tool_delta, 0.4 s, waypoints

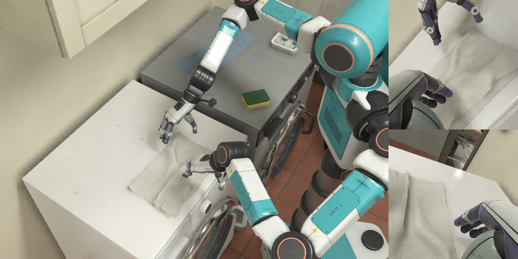R -56 1142 946, 5 98 -21, -90 -5 -44, 93, tips 15 -10 122, 21 104 119, 4 105 123, -13 106 120, -29 102 98. L 32 1140 765, 2 99 -11, 79 -8 -61, 93, tips 15 11 121, 21 -102 119, 4 -105 122, -13 -106 119, -28 -103 98. Camera 1207, 0 76 65, 100 0 0

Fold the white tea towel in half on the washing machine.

R518475500498492532500t499500501i500501499m500500500l500500500 L466490501502502502500t500500501i500498500m500499500r500500500l500500500
